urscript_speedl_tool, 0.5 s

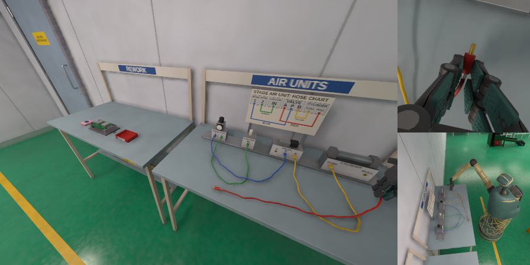R 787 523 341, 9 99 15, 85 0 -53, 14. Base. Camera 600, 0 54 84, 100 0 0

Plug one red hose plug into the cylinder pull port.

speedl(in_tool([0.093, 0.017, 0.041, 0.02, -0.18, -0.16]), a=5)
rq_move(254)
set_base([0.000, 0.000, 0.000])
